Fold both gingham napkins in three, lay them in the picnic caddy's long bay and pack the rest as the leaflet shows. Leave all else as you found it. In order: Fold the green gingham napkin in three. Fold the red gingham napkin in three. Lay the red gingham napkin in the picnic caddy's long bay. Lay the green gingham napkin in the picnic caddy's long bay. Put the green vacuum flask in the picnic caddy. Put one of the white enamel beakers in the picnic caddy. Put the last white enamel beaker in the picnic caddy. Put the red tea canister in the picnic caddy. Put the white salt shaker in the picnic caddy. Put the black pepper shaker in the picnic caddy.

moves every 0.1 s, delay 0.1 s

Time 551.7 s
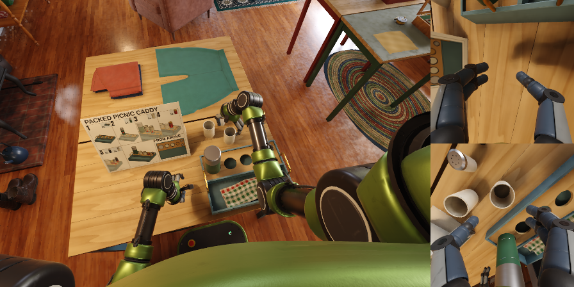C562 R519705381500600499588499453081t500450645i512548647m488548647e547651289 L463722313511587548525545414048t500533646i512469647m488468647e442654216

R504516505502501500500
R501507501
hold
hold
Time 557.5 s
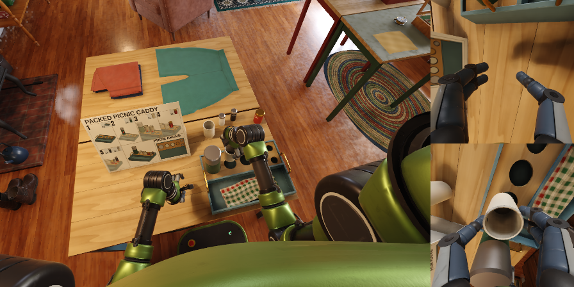C562 R518704345500600500564500423051t500466645i512535646m488534647e555655250 L463722314511587549525545414048t500533646i512469647m488468647e442654217

R500516491
hold
R500504498
R500501498
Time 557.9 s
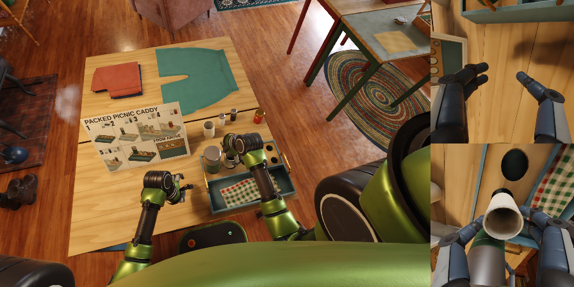C562 R518708343499600499563500422051t500466645i512535646m488534647e556655247 L463722313511587548525545414048t500533646i512469647m488468647e442654216

hold
hold
R502503500
R504506501
R505509501
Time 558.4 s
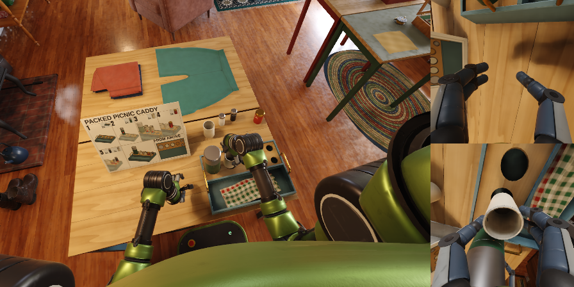C562 R519709343499600499563500422051t500466645i512535646m488534647e556655247 L463722313511587549525545414048t500533646i512469647m488468647e442654216

R504510500
R502511500
R501512500
R500515500
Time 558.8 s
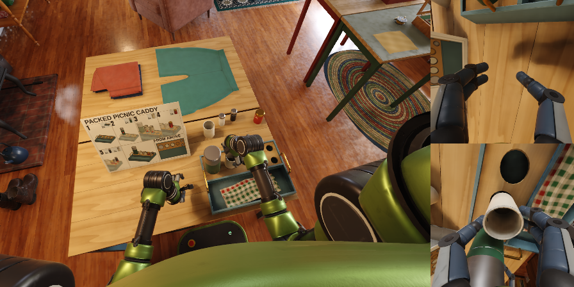C562 R520712343499600499563500422051t500466645i512535646m488534647e556655247 L463722313511587548525545414048t500533646i512469647m488468647e442654216

R499519499
R499521499
R499521499
R500514500501500500500
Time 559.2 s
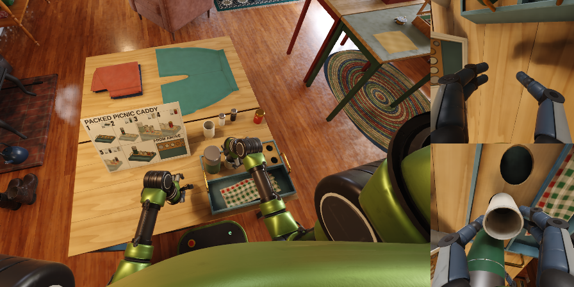C562 R519718343499600499563500422051t500466645i512535646m488534647e556655248 L463722313511587548525545414048t500533646i512469647m488468647e442654216

R500508500
hold
hold
hold
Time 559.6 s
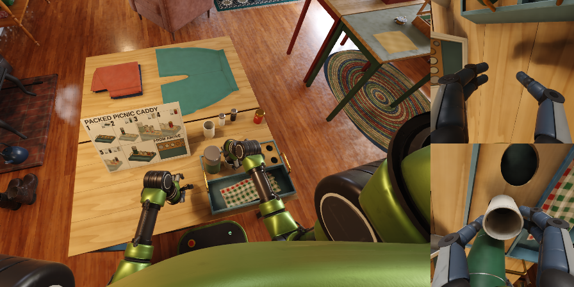C562 R519721344499600500563500422051t500466645i512535646m488534647e556655248 L463722313511587549525545414048t500533646i512469647m488468647e442654216

R501500499t500512498i500489499m500489498
Rt500504500i500496500m500496500
R501499498t500499500i500501500m500501500
Rt500498500i500502500m500502500
Rt500498500i500503500m500504500
Rt500497500i500504500m500504500
